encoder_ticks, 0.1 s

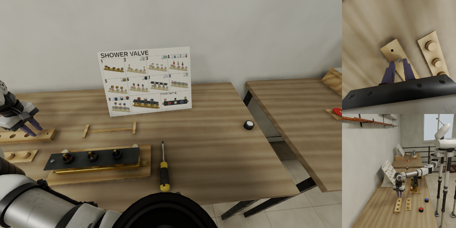R joints -73 93 91 46 88 91 135, 683 529 46, 0 1 -100, -95 31 0, 22. Torso joints 585. Base. Head -6 47. Camera 249 -8 557, 68 -7 -73, -10 -100 0
1215,3101,3082,2575,3047,3083,3587,22,585,0,0,2048,1983,2582

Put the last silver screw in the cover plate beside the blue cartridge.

1215,3098,3083,2576,3048,3080,3586,22,585,0,0,2048,1983,2582
